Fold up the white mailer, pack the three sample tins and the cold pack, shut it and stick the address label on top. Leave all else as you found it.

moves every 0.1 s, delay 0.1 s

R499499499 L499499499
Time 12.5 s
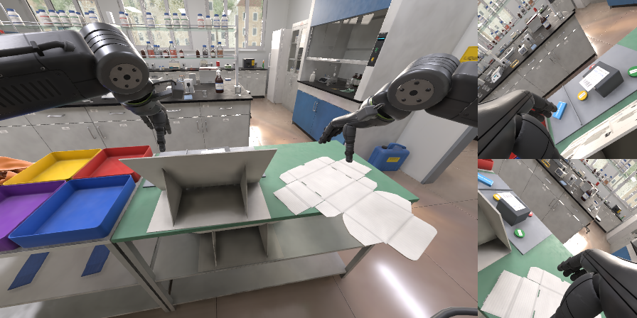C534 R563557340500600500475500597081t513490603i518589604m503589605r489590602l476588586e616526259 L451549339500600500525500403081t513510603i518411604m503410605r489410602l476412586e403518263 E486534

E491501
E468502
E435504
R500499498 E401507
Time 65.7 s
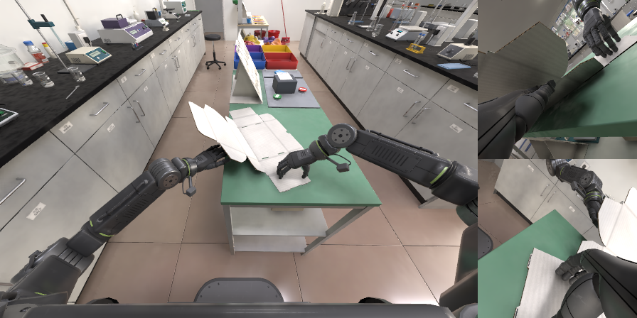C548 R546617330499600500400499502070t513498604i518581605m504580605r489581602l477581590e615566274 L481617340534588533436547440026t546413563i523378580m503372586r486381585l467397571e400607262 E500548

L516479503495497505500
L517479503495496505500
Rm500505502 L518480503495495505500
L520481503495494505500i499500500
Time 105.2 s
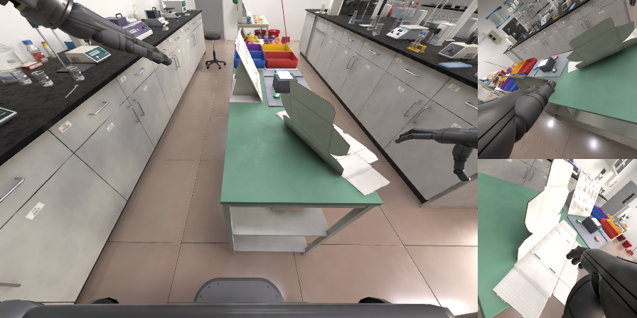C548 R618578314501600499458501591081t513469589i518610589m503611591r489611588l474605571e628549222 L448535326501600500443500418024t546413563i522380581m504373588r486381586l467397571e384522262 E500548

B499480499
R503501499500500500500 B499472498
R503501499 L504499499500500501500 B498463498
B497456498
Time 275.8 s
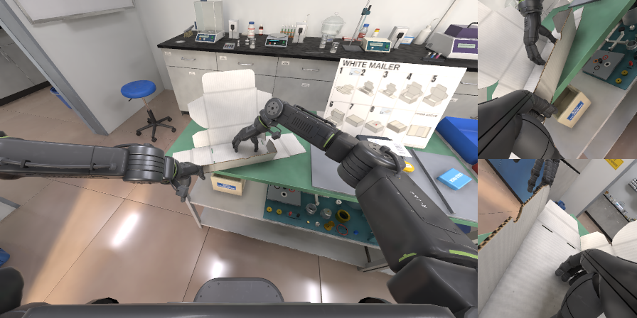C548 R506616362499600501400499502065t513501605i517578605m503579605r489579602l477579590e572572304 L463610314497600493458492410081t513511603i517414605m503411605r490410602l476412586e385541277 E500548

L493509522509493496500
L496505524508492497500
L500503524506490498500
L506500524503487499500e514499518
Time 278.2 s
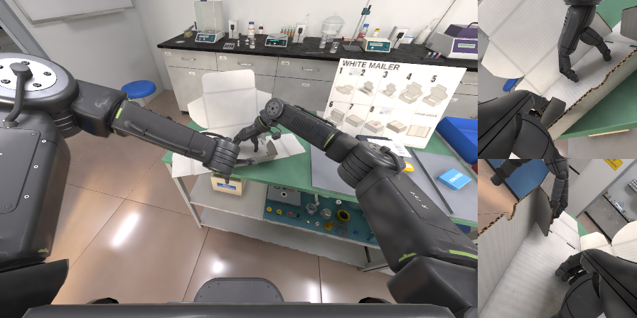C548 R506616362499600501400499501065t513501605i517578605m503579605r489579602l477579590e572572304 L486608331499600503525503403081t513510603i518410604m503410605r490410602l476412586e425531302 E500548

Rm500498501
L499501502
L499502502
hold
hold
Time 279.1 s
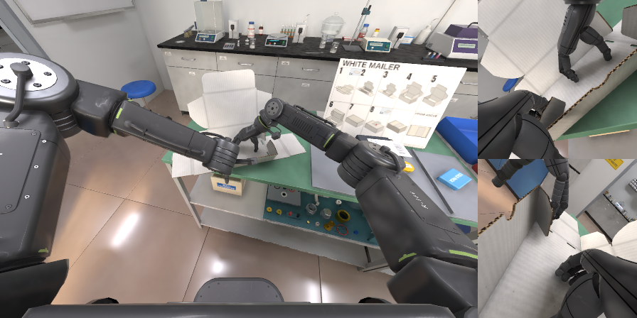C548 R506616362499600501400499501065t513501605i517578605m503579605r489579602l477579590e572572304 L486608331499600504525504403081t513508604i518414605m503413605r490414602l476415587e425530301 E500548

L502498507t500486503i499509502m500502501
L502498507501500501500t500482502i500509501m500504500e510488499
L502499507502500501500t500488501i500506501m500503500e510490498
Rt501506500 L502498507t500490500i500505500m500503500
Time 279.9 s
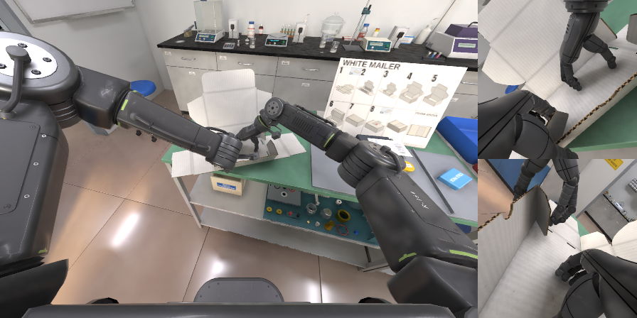C548 R506615362499600501400499501066t513501604i517578605m503579605r489579602l477579590e572572304 L487607336499600507525507403051t513486607i517427608m503417606r490418602l477418589e429525301 E500548

Rt501507501 Li501507499m500505500r500505500l500504502
Lt500494499i501506499m500505500r500506500l500505502
Lt502482492i500520495m500519498r500509500l500508502
Lt501487494i500519496m500520498r500512500l500512501
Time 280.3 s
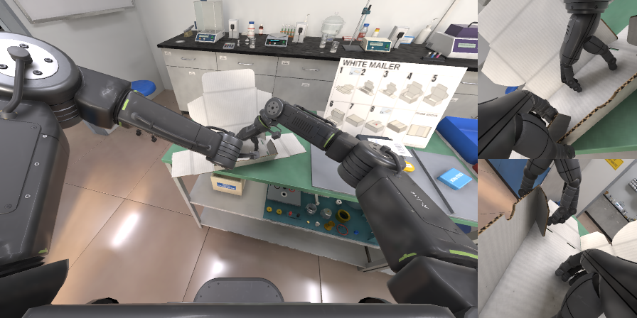C548 R506615362499600501400499502065t513501604i517578605m503579605r489579602l477579590e572572304 L487607336499600507525507403037t513478606i517433606m504423606r490423602l477422591e429525301 E500548

Lt500497498i500511498m500514499r500515500l500515501
Lm500506500r500517500l500516500
Rt502508501m499498502 Lt500501501i500501501r500514500l500513500
Lt500499500i500503500m500502500r500509500
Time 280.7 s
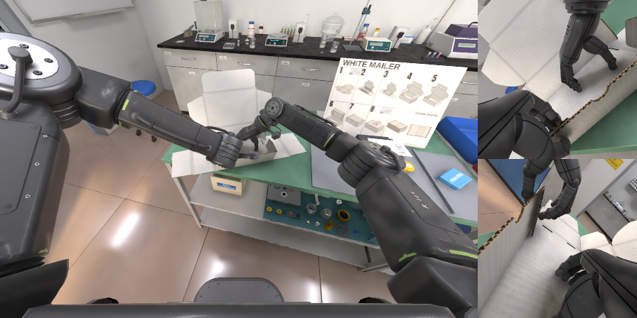C548 R506615362499600501400499501065t513501604i517578605m503579605r489579602l477579590e572572304 L487607336499600507525507403014t514471603i517447604m504442604r490444602l477443592e429525301 E500548

Lt500498499i500504499m500502500r500505500l500504500
Lt500497499i500505499m500503500r500503500l500503500
Lt500496499m500503500r500503500
Ll500502500
Lt500496499i500504499m500502500r500502500l500502500
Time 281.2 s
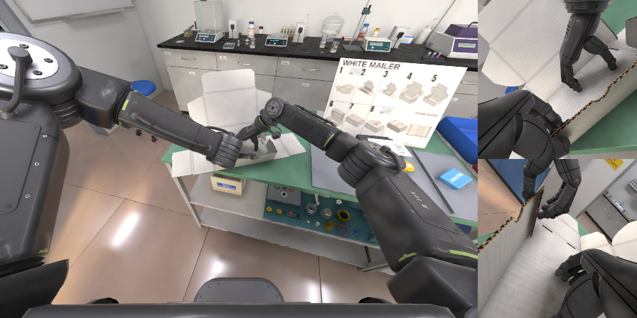C548 R506615362499600501400499501065t513501605i517578605m503579605r489579602l477579590e572572304 L487607336499600507525507403010t513470602i517450604m504445604r490450602l477448592e429525301 E500548

Rm500497502 Lt500495499i500505499
Lm500502500r500501500l500502500
Rt502507501 Li500506499r500501500
Lt500494499r500502500
Lt500494498i500507498m500501500l500501500
Lt500496499i500504499r500501500
Rm500497501 L498502499500501500500t500499500i500501500m500499500r500499500l500499500
L496503497499502500500t500500499i499500500m500499500l500499500
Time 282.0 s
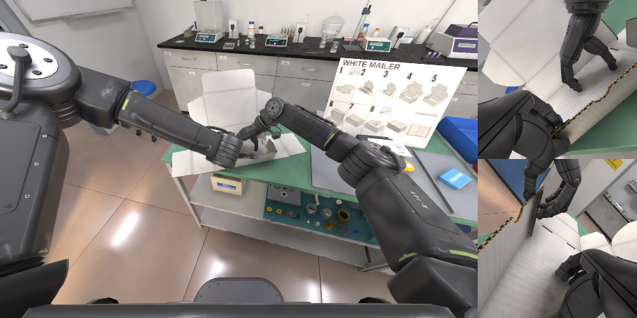C548 R506615362499600501400499501065t513501605i517578605m503579606r489579602l477579590e572572304 L487607336499600507525507403008t513470603i518450605m504448604r490453602l477451592e429525301 E500548

Rt501506500 L494504495499503500500t500501500i500499500m500498500r500498500l500498500
L492504494498503500500t500499500i500501500m500501500r500499500l500501500
L492504494498503500500t499500500i500501499m500499500r500499500l500499500
L492504494498504500500t500504500i500497499m500496500r500496500l500496500
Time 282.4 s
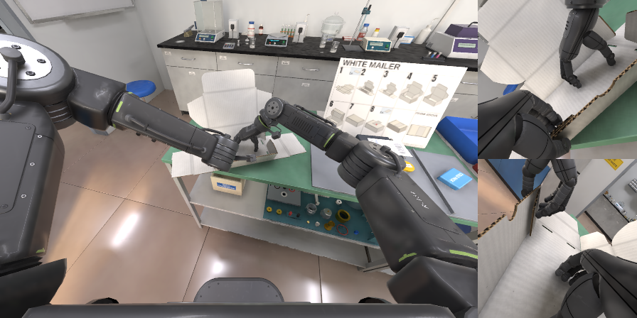C548 R506615362499600501400499501066t513501604i517578605m504579605r489579602l477579590e572572304 L485608334499600506521506402010t514470603i518448606m504448604r490451602l476451592e426526300 E500548

L491504495499504500500t499512501i500488499m500489501r500486500l500488500
Rm499497501 L491503496499504500500t500505501i500494500m500496501r500492500l500493500e490498497
L490502496499504500500t500508501i499490500m500494501r500490500l500491500
L488501497499504500500t500505500i499495499m500497500r500496500l501494500
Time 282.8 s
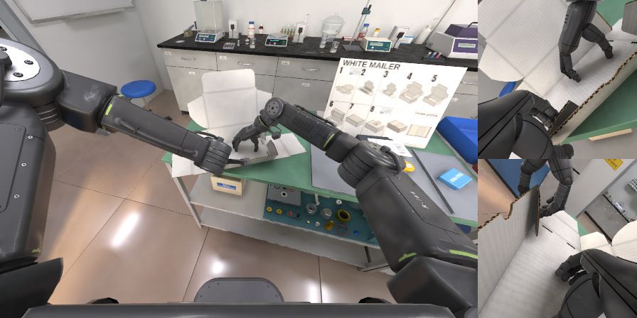C548 R506616362499600501400499501066t513500604i517578605m503579605r489579602l477579590e572572304 L482609333499600505517505402025t513478604i518439605m504440605r490441602l476441592e424526299 E500548

L485501496499506500500t500511500i499490499m500491500r500491500l501490500
L481500496500507500500t500505500i500497500m500497500r500498500l500497500
L480499496500507500500t500508500i500494500m500494500r500494500l500494500
L479498496500507500500t500504500i501499500e470505487
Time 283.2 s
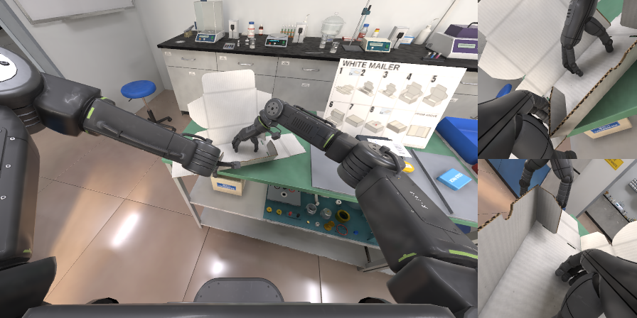C548 R506616362499600501400499501066t513500604i517578605m503579605r489579602l477579590e572572304 L476609331499600504510504401043t513487604i517430605m503433605r489434602l477433592e416526296 E500548

Rm500498502 L479497497499507500500t500509500i501495500m500491500r500491500l501493500e466510486
Rt502507501 L480496499500507500500t500504500i500500501m500496500r500496500l500497500e466513485
L483496500500506500500t500508500i500495501m500493500r500493500l500494499
L488497501t500511500i500491500m500490500r500490500l500491496
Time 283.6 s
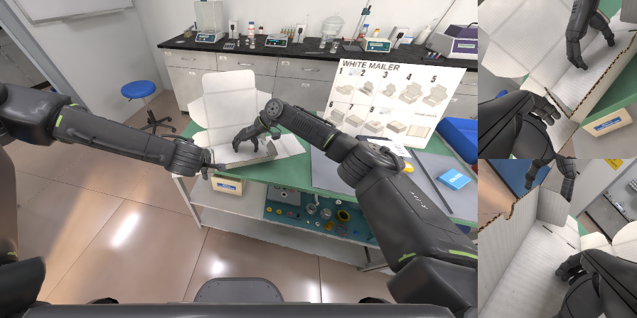C548 R506616362499600501400499501066t513500604i517578605m503579605r489579602l477579590e572572304 L470608330500600504502504400056t513494604i518426605m503426605r489427602l477425592e405529291 E500548

Rt501508501 L493498501t500515499i500486499m500485500r500485500l500491496
Lt500513499i500488499m500488500r500489500l499489495
Lr500493499
Ll499494497
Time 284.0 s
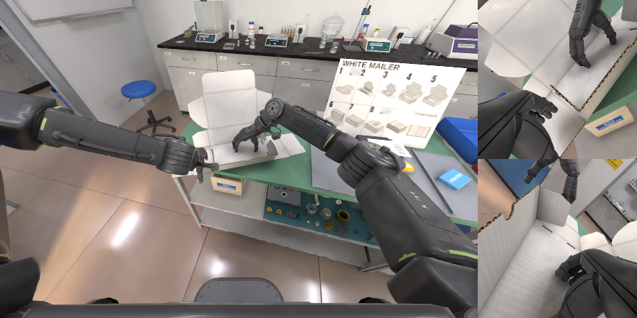C548 R506616362499600501400499501065t513501605i517578605m503579605r489579602l477579590e572572304 L468608331500600504500504400081t513510603i518411604m503411606r489412602l476414587e403529290 E500548

Lr500498500
hold
L499500501499502498500
Rt501507500 L496498502498503495500e484509491
L493496503496505490500e471517482
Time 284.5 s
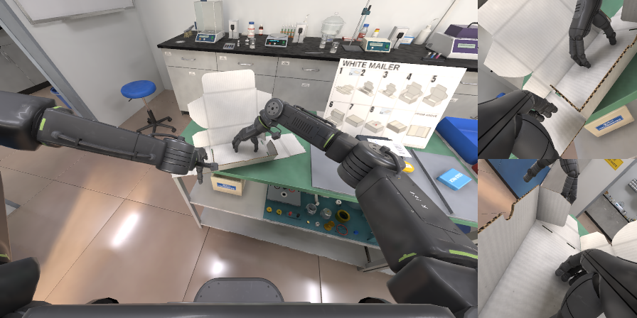C548 R506616362499600501400499501065t513501605i517578605m503579605r489579602l477579590e572572304 L468607331502600503499503400081t513511603i518412605m503410606r489410602l476413586e401530289 E500548

L489494504495507486500e462523474
L487493506494508483500e460526469
Rt501507501 L485492507494508481500
L485492509494507480500
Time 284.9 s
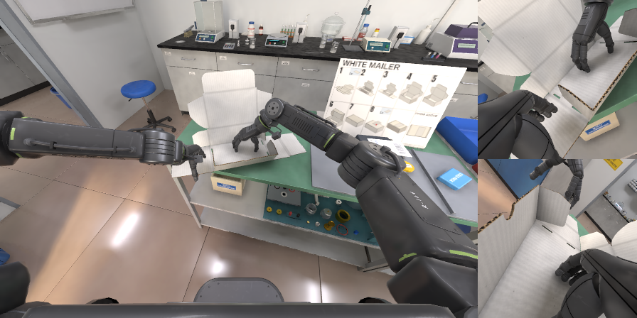C548 R506615362499600501400499502065t513501604i517578605m503579605r489579602l477579590e572572304 L465605332519598496491498400081t513511603i518412605m503410606r489410602l476412586e389537280 E500548

L484493510495506480500
Rm500498501 L484493511496505480500
L482494512497505480500e482518478
L479495515499503479500
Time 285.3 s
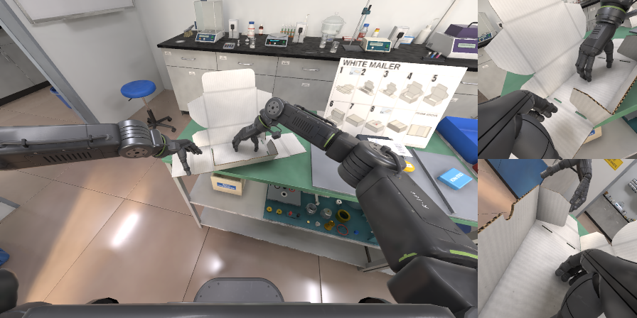C548 R506615362499600501400499502065t513500605i517578605m503579605r489579602l477579590e572572304 L460602335540591488483495402081t513511603i518412605m503410606r489410602l476412586e382541271 E500548

L476496518502501480500
L475498521506495483500
L476499522508489486500
Rm499499501 L479500521507484490500
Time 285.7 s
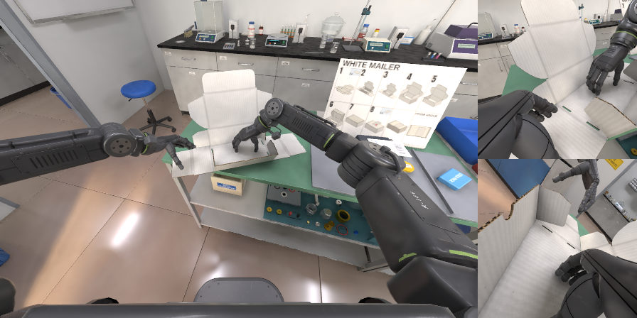C548 R506616362499600501400499502066t513500605i517578605m503578605r489579602l477579590e572572304 L452601341559581494486503401081t513511603i518412605m503410606r489410602l476412586e378548265 E500548

L482501519506481493500
L486501518504480495500
L488502517504480495500
Rm500499502 L490501517504479496500
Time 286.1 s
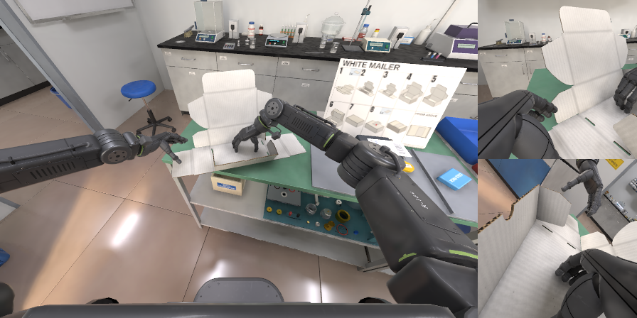C548 R506616362499600501400499501066t513500605i517578605m503578605r489579602l477579590e572572304 L447601348564576512508509401081t513511603i518412605m503410606r489410602l476412586e376551263 E500548

L490501517504479496500
L491500518503479496500
L491501519503479496500
L491502520503479495500
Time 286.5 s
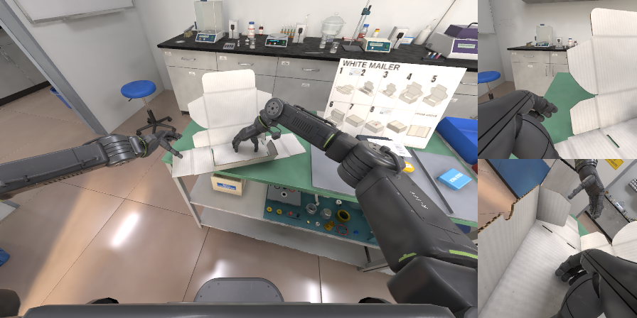C548 R506616362499600501400499501065t513500605i517578605m503578605r489579602l477579590e572572304 L444601354563573527528511405081t513511603i518412605m503410606r489410602l476412586e376555263 E500548

L491502520504479495500
L491502522505479495500
L491503525506479494500e510511517
Rm500500502 L491505531507483493500
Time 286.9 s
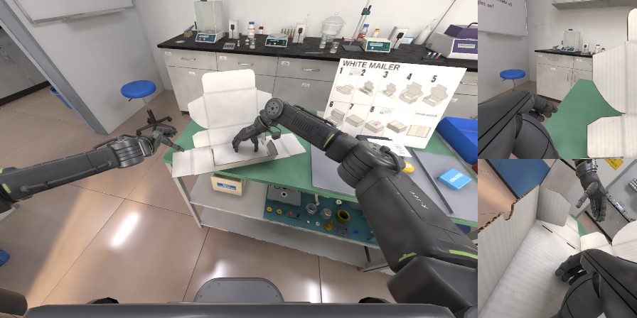C548 R506616362499600501400499502065t513500605i517578605m503578605r489579602l477579590e572572304 L440602362557567547553513417081t513511603i518412605m503410606r489410602l476412586e379561267 E500548

L491507537508487492500
L492509540510492490500
L493511542511496490500
L501511538510499490500
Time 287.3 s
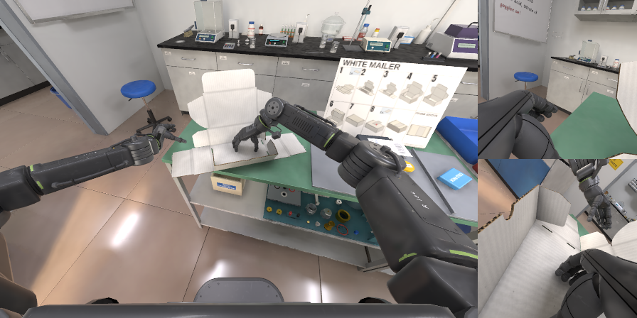C548 R506615362499600501400499502065t513501605i517578605m504579605r489579602l477579590e572572304 L437603374557557559564515424081t513511603i518412605m503410606r489410602l476412586e382564272 E500548

L511510532509500491500e521531516
L519507521507500493500
L522505511e516526508
L517502504
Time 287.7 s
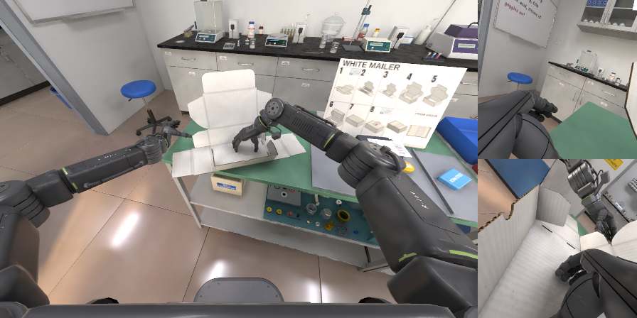C548 R506616362499600501400499502065t513501605i517578605m504579605r489579602l477579590e572572304 L441606383562545564565516426081t513511603i518412605m503410606r489410602l476412586e388574277 E500548

Rm499500501 L511501501
L505500501
Rt501506500
hold
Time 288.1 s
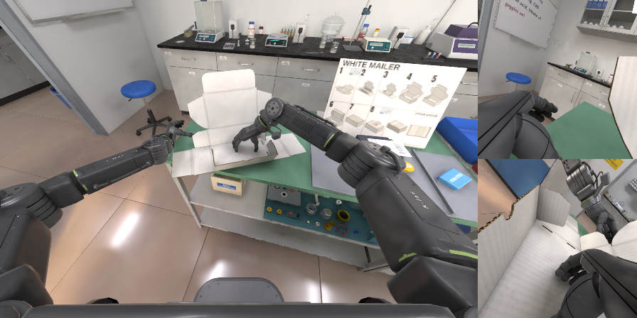C548 R506616362499600501400499502065t513501605i517578605m503579605r489579602l477579590e572572304 L444606384562544565566516426081t513511603i518412605m503410606r489410602l476412586e390578279 E500548

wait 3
Rt501507501 L501500500
hold
hold
L502501496
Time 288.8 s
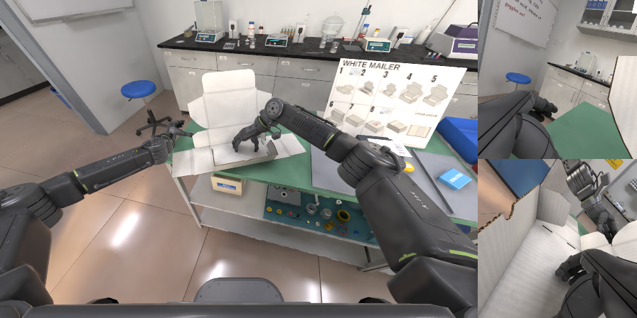C548 R506616362499600501400499501065t513501604i517578605m503579605r489579602l477579590e572572304 L444606384562544565566516426081t513511603i518412605m503410606r489410602l476412586e390578279 E500548

Rt501508501 L504502492500500499500e499508494
Rm500500502 L506503486
L508502483500501499500
L510501481500503500500
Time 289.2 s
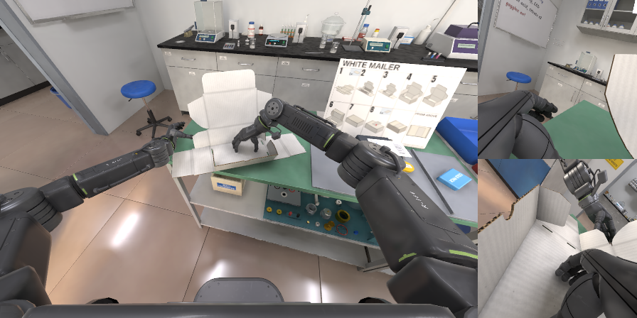C548 R506616362499600501400499501065t513501605i517578605m503579605r489579602l477579590e572572304 L445607381562544565566515426081t513510603i518412605m503410606r489410602l476412586e390579277 E500548

L512501480500504500500
L514500482500505500500
Rt501507501 L517501484499505499500
L520501489498506498500
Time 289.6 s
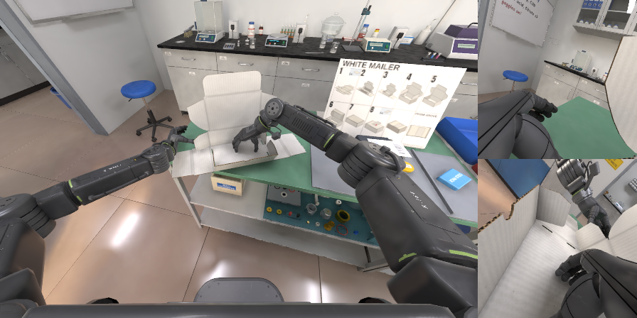C548 R506616362499600501400499502065t513501605i517578605m503579605r489579602l477579590e572572304 L450607374566544562562515423081t513509604i518412605m503410606r489410602l476412586e388580273 E500548

L522500493498506497500
L524499496498507496500
Rt501507500 L525499498499508496500
L524499502499508495500t501502499
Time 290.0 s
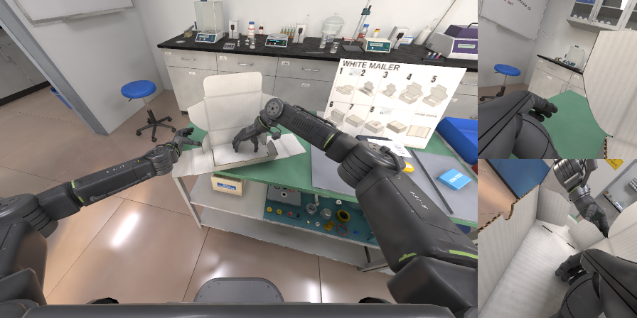C548 R506616362499600501400499502065t513501605i517578605m503579605r489579602l477579590e572572304 L458607372572542555556511418081t511509603i518412605m503410606r489410602l476412586e389581275 E500548

Rt501506500 L523499505499509495500t502503499
L523499508498508494500
Rm499500502 L522499510498507494500t502502499
L521500513497507493500t502501499
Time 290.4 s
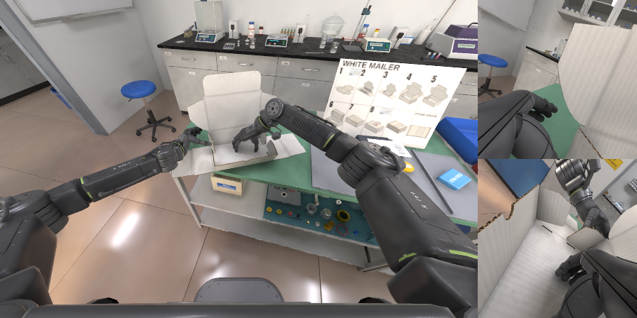C548 R506616362499600501400499502065t513501604i517578605m503579605r489579602l477579590e572572304 L465607374579538547549506413081t512511603i518412605m503410606r489410602l476412586e392582278 E500548

L518499515497507493500t502500500
L515500515498506494500t504499500
L510500512498505495500t504498501
Rm499500501 L506500508t503497501
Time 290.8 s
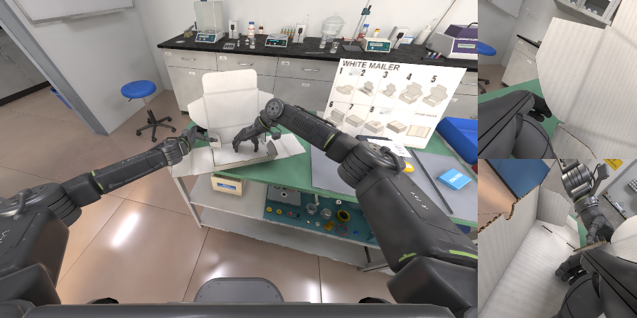C548 R506616362499600501400499501065t513501604i517578605m503579605r489579602l477579590e572572304 L471606378585533540542501409081t515511602i518412605m503410606r489410602l476412586e396582283 E500548

Lt502496501
Lt500496501
Lt499496501
Lt498498500
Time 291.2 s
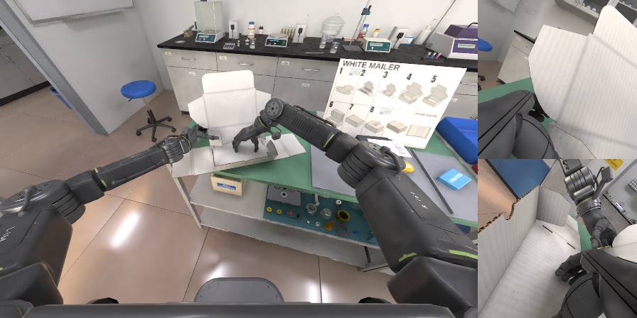C548 R506616362499600501400499501065t513501604i517578605m503579605r489579602l477579590e572572304 L471606379586532539541500409081t516508603i518412605m503410606r489410602l476412586e397582283 E500548

Rt501507501
Lt498499500
Rm500500502 Lt498499500
Lt498499500
Lt498499500
Lt498499500
Lt498499500
Lt498495501i500502500m500504499r500504500l500502501
L502501500m500504500
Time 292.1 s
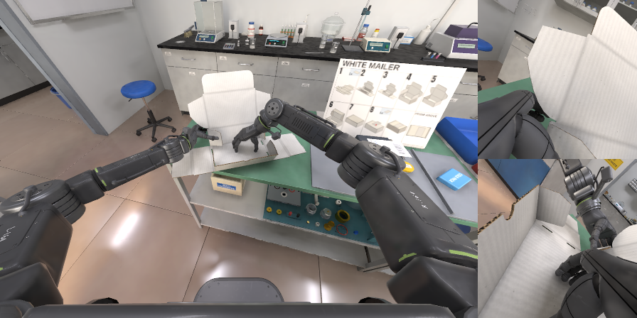C548 R506616362499600501400499502065t513501605i517578605m503579605r489579602l477579590e572572304 L471606379586532539541500409081t513507603i518412605m503411606r489410602l476413586e397582283 E500548

Rt501506500m500500501 L503501499t498493503m500501500r500501500
L505500498t500495501i500500499m500505500r500504500l500504502
L507500497501500500500t500499500i500496499m500507500r500507500l501506503
Rt501506501 L508500496t501503499m500512500r500511500
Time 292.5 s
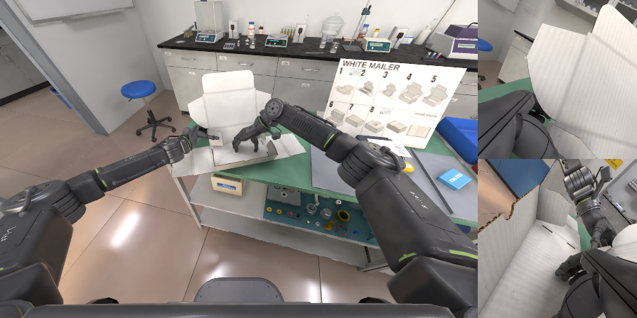C548 R506616362499600501400499502065t513501604i517578605m503579605r489579602l477579590e572572304 L472606378586532539541500409073t512502605i517418606m503414605r489414602l476415587e397582283 E500548

L508500495m500512500r500511500l501507503
L509500495m500512500r500511500l500509502
Rt501507501 L509500495500501499500m500512500r500511500l500511502
L508501496m500512500r500512500l500511500
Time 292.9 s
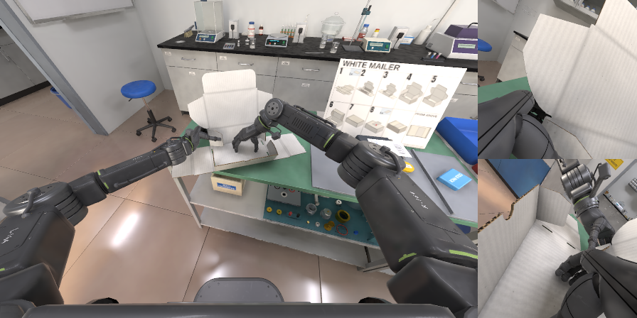C548 R506616362499600501400499502065t513501605i517578605m503579605r489579602l477579590e572572304 L475606376586532539541500409070t512505604i517413605m503431605r489429602l477427592e398584283 E500548

L507501497t500490502i500503501m500499500r500496500l500496500
Rm499500502
Lt500489500i500505501m500496499r500493499l500495499
Rt501506501 Lt500493500
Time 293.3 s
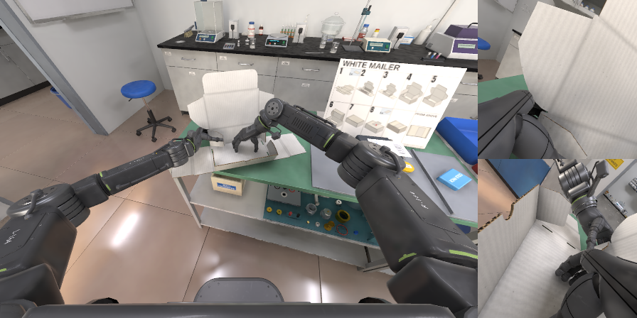C548 R506616362499600501400499502065t513501605i517578605m503579605r489579602l477579590e572572304 L476606375587531539541500409061t512498606i517416606m503433605r489429603l477425592e398585283 E500548

Rt501506500 Lm500501500
Lt500497500i500502500m500502500r500502500l499500499
Ll499499499
Rt501505500 Lt500497500l499499499
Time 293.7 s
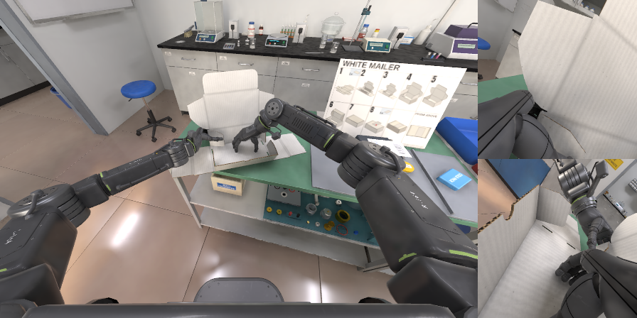C548 R506616362499600501400499501065t513501605i517578605m503578605r489579602l477579590e572572304 L476606375587531539541500409055t512494605i517419606m503434605r489429602l478430593e398585283 E500548

Lt500497500i500501500m500502500r500502500l499499499
Rt501506501m500501502 Lt500497500i500501500l499499498
Li500501500
Lt500497500i500501500m500501500r500501500l500499498
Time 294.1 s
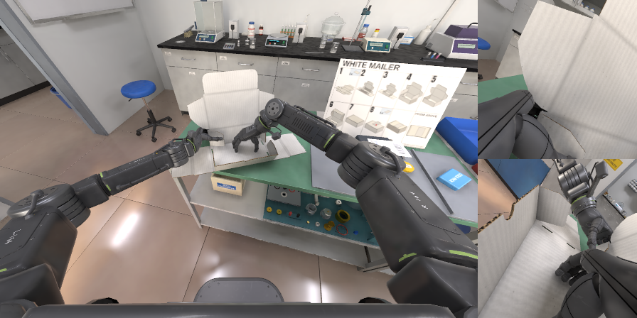C548 R506616362499600501400499501065t513500604i517578605m503578605r489579602l477579590e572572304 L476606375587531539541500409051t512493605i517422606m504437605r489431602l477431593e398585283 E500548

Rm500501501 Lt501496500i500502500m500501500r500502500l500500499
hold
Lm500501500
Lt500496499i500501499m500502500r500502500l500502500
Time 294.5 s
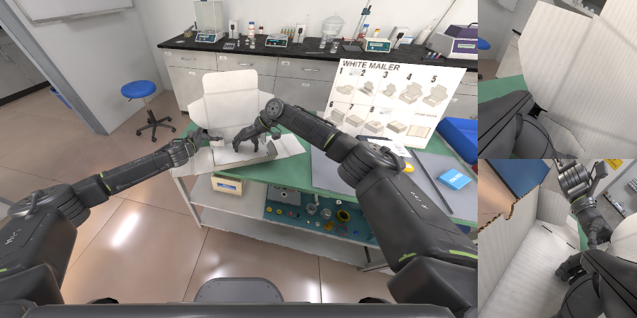C548 R506616362499600501400499502065t513501605i517578605m503579605r489579602l477579590e572572304 L476606375587531539541500409048t513491605i517424606m504437605r489433602l477431591e398585283 E500548

hold
Lt500496499i500503499m500503500r500503500l500503500
Lt500494499i500504500m500505500r500504500l500504500
Li500504500m500505500r500504500l500504500
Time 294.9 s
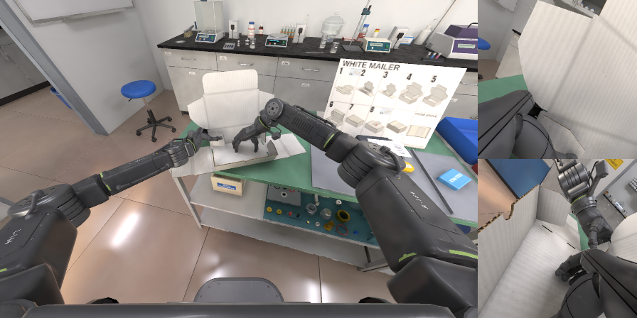C548 R506616362499600501400499502065t513501605i517578605m503579605r489579602l477579590e572572304 L476606375587531539541500409042t513488604i517426605m504440605r490435602l477434591e398585283 E500548

Lt500494500i500504500m500505500r500504500l500504500
Lt500494500i500504500r500504500l500504500
Lt500494500i500504500m500503500r500504500l500504500
Lt500494499i500504500m500504500r500504500l500504500
